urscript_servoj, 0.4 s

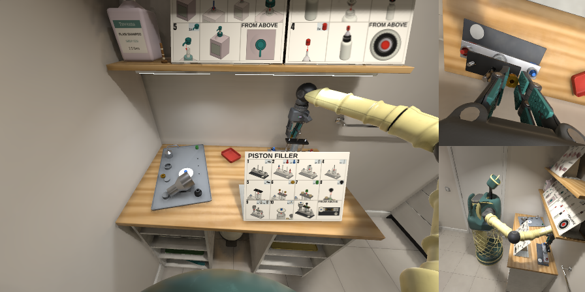R joints 106 50 75 82 101 89 -148, 852 -390 191, 0 0 -100, 4 100 0, 22. Torso joints 629. Base. Camera 137 1 641, 79 2 -61, 3 -100 0
servoj([1.8579, 0.8780, 1.3130, 1.4275, 1.7549, 1.5592, -2.5752])
rq_move(206)
set_torso([0.629])
set_base([0.000, 0.000, 0.0000])

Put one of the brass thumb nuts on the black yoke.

servoj([1.8540, 0.8782, 1.3111, 1.4281, 1.7533, 1.5544, -2.5754])
rq_move(225)
